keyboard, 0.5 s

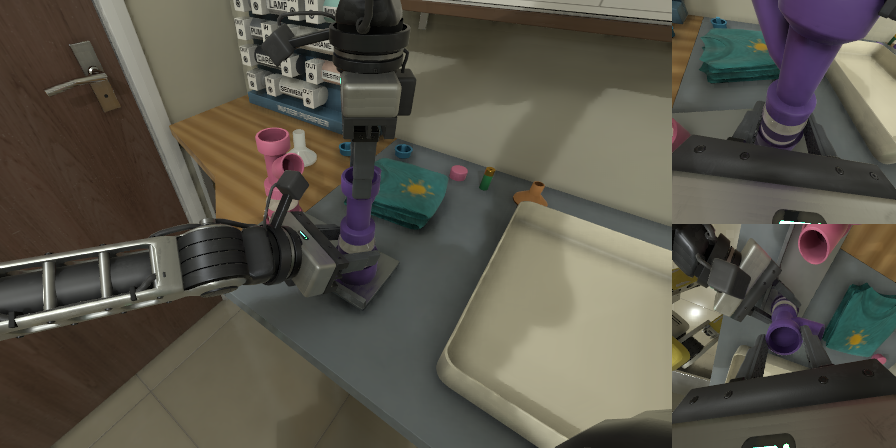R 29 209 311, 0 100 -1, -1 1 100, 45. L 31 332 311, 74 44 51, 57 1 -82, 52. Base. Head -21 43. Camera 394, 0 68 73, 100 0 0

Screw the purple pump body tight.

R> r2 w1 i1 q28 z11 L> x10
